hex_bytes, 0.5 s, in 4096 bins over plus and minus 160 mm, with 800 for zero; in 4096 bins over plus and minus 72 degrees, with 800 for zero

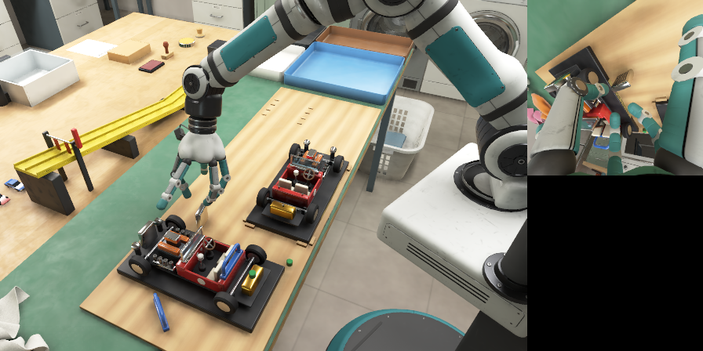R -146 629 670, -9 93 -35, 96 -1 -26, 43, tips 0 -29 146, 113 -37 129, 17 24 146, -18 24 146, -112 -37 130. Base. Camera 730, 0 65 76, 100 0 0

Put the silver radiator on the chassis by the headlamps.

8417FB8D8800800800C708008368008008008007ED7DE80181E7E4801800800800800800800
